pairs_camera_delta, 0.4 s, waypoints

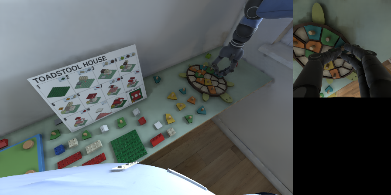R 449 -158 791, 1 58 81, 94 27 -20, 0, tips 0 -12 176, 15 14 178, -15 6 176. Base. Camera 612, -1 -58 -82

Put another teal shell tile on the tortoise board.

position x=+2 y=+3 z=+0 grip=+1 thumb thumb_x=+0 thumb_y=+5 thumb_z=-2 index index_x=+0 index_y=-9 index_z=-4 middle middle_x=+0 middle_y=+0 middle_z=+0
